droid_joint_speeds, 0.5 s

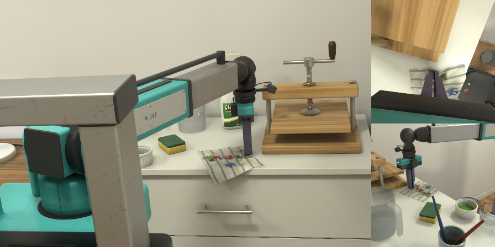R joints 21 87 242 0 -87 62, 757 -278 834, 0 0 -100, -99 -12 0, 5. Torso joints 623. Camera -1041 -493 1565, 92 21 -33, 19 -98 -9

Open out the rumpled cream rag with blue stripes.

[-0.03, 0.00, 0.052, 0.00, 0.00, 0.06, 0.94, 0.000]
